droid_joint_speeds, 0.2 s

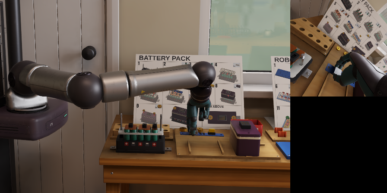R joints 37 87 94 67 -55 82 -70, 610 73 50, 0 0 -100, -16 99 0, 19, tips 15 28 124, 24 61 125, 7 62 125, -10 40 60, -21 40 55. Torso joints 566. Base. Camera 734 -1326 475, -20 96 -22, 98 20 1

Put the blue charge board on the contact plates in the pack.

[0.31, -0.15, 0.24, 0.41, 0.07, 0.14, 0.26, 0.96, 0.000, 0.000, 0.000, 0.000, 0.000, 0.000, 0.000, 0.000, 0.000, 0.000, 0.005, -0.009, -0.002, 0.005, -0.006, 0.035, 0.000, 0.000, 0.00]
